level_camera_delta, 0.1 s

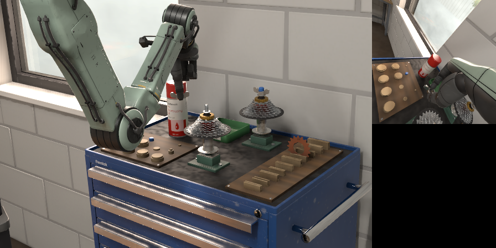R -38 470 1628, 1 100 3, 6 -3 100, 4, tips 19 39 149, 21 72 150, 8 54 76, -14 52 68. Base. Camera 656, -2 33 94, 100 5 0

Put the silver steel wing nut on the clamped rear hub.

R521485476499485501496t502511497i501491497m500500500r500500500 B500500500
